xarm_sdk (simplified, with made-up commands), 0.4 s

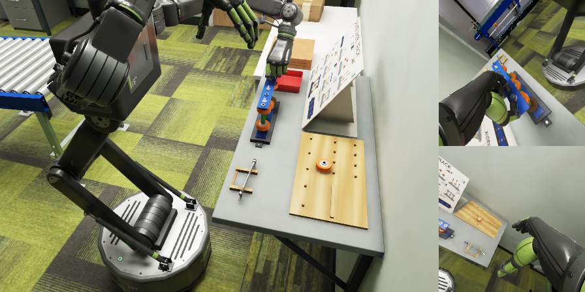R 405 -134 1282, 0 0 -100, 100 0 0, 96, tips 15 -12 123, 21 106 124, 4 106 125, -13 107 122, -28 104 102. L 462 281 946, 0 -1 -100, 19 98 -1, 11, tips 18 -29 106, 18 -65 107, 6 -44 74, -10 -41 66, -21 -39 60. Base. Camera 595 -816 1599, -22 71 -67, 96 27 -3
right.set_servo_cartesian([405.4, -133.7, 1281.6, -179.9, 0.0, 89.9])
right.set_gripper_position(850)
right.move_thumb(15.0, -12.0, 123.1)
right.move_index(21.1, 105.6, 124.2)
right.move_middle(4.0, 106.2, 125.3)
right.move_ring(-12.5, 106.7, 121.6)
right.move_little(-28.1, 104.4, 102.2)
left.set_servo_cartesian([462.4, 280.9, 945.6, -179.7, 0.0, 168.9])
left.set_gripper_position(94)
left.move_thumb(17.8, -28.9, 106.2)
left.move_index(17.9, -65.3, 107.5)
left.move_middle(6.1, -43.6, 73.9)
left.move_ring(-9.7, -40.6, 65.7)
left.move_little(-21.0, -38.9, 59.7)
base.move(0.0, 0.0, 0.0)

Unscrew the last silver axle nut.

right.set_servo_cartesian([405.4, -134.3, 1281.4, -179.9, 0.0, 89.9])
left.set_servo_cartesian([460.3, 279.0, 945.2, -180.1, 0.1, 114.7])
left.move_thumb(17.7, -28.2, 106.4)
left.move_index(17.9, -65.0, 107.3)
left.move_middle(6.1, -43.8, 74.2)
left.move_ring(-9.8, -40.7, 65.4)
left.move_little(-20.8, -38.8, 59.8)
